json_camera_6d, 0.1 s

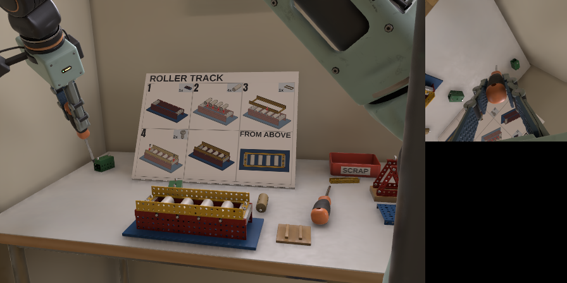R -279 -53 758, -2 61 79, -73 -55 41, 31. Base. Camera 347, -3 -97 -26
{"arm": {"position": [-0.279, -0.053, 0.758], "rotation": [-0.688, 0.569, -0.451, -0.726, -0.554, 0.407], "gripper": 0.031}, "base": [0.000, 0.000, 0.000]}

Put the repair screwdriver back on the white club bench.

{"arm": {"position": [-0.275, -0.016, 0.760], "rotation": [-0.367, 0.761, -0.535, -0.930, -0.322, 0.180], "gripper": 0.022}, "base": [0.000, 0.000, 0.000]}
